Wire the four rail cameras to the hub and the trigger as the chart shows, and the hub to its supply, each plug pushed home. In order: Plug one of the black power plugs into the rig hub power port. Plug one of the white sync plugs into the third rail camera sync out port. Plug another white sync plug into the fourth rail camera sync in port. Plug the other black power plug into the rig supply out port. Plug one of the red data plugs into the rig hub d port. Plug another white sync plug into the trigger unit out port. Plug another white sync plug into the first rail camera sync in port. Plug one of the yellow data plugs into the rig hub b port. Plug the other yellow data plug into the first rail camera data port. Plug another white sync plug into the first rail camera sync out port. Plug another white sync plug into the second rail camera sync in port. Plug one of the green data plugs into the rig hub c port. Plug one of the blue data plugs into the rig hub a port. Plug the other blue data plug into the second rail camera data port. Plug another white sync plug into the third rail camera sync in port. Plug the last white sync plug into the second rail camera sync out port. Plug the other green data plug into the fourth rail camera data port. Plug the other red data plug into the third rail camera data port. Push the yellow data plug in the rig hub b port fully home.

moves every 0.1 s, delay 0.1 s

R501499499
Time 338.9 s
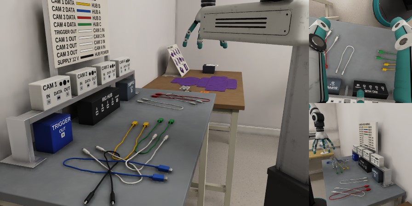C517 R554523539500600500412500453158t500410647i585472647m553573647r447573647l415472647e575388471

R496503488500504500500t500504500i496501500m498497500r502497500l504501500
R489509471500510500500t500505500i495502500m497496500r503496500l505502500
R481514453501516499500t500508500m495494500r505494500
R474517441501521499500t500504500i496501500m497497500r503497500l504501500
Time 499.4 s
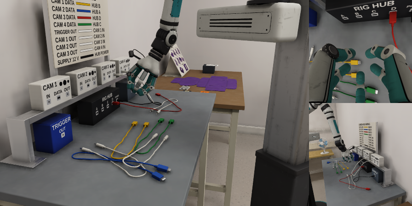C517 R480568519451585482580552530041t500471646i527491646m517523647r483523647l473491647e535419506

R501499460502458495500t500502499i497501499m498498499r502498499l503501499
R500498457504454495500t500500501i500500501m500499500r501500500l500501500
R500496454505451496500t500501500i499500500m499499500r501499500l501500500
R501495452505451497500t500504499i495501498m497496498r503496498l505502498
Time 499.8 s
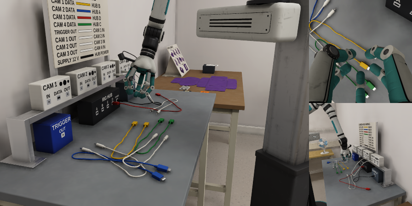C517 R480568502476590463549544575039t500472647i526492647m516522646r484522646l474492646e530419500

R501496451506451498500t500502500i498501500m499499500r500499500l501500500
R501497451506451499500t500501500i498501500m499499500r500499500l501500500
R502497452506452500500t500503498i495502498m497496498r503496498l504501498
R503497454506453501500t500501500i499500500m500500501r500500501l500500501
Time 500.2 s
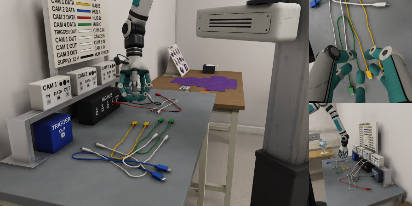C517 R481567481506593465486536592035t500475646i524492646m515520646r485520646l476492646e521418486

R504497454505452503500t500503501i498501501m499498501r502498501l502501501
R503496455505452504500i499500502m499499502r501499502l501500502
R503497460504459504500t500503501i497501501m498497501r502497501l504501501
R502498466503468503500t500503499i495501498m497496498r503496498l505501498
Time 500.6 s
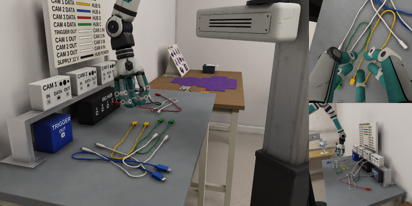C517 R482566462520596483427526563029t500478647i521493647m513518647r487518647l478493647e517415467

R502498479501480502500t500501500i499500500m499499500r501499500l502501500
R501499492500492501500
hold
hold
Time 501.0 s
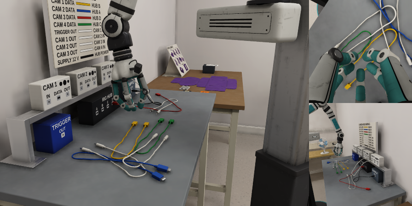C517 R482566455521597490413524543025t500479647i519494647m512517647r488517647l480494647e516414458

hold
hold
B501499500
B506496500
B515491500
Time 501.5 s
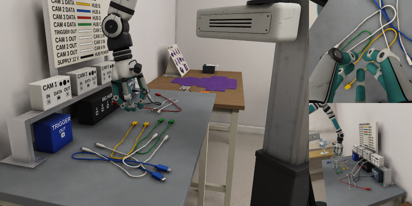C517 R482566455521597490413524543026t500479647i519494647m512517647r488517647l480494647e516414458

B524484500
B532478500
B539474499
R501499501 B545471499
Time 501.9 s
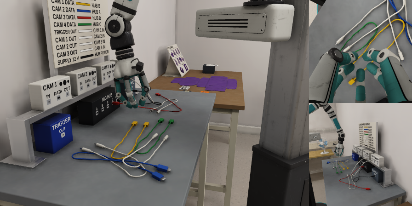C517 R484566466521597490413524544026t500479647i519494647m512517647r488517647l480494647e517414469

B549468500
B551467500
B550467499
B548468499
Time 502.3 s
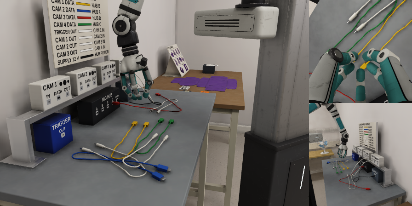C517 R486565491521597490413524544026t500479647i519493647m512517647r488517647l480494647e520414494

B545470500
B540474500
B533478500
B525483500
